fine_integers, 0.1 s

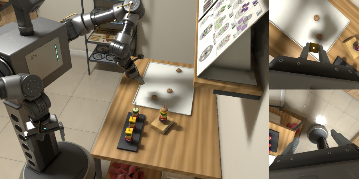R 403 -309 224, 0 0 -100, -57 -82 0, 110. L 482 358 127, 41 37 -84, 67 -74 0, 31. Base. Camera 1005 -741 1053, -35 69 -63, 88 48 3
40272,-30896,22389,-29966,9431,10,11000,48177,35775,12657,-26405,-10175,-7885,3080,0,0,0

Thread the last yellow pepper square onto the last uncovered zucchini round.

40238,-30942,22372,-29955,9428,10,11000,49389,29924,14261,-27282,-8495,-8077,2094,2,0,4
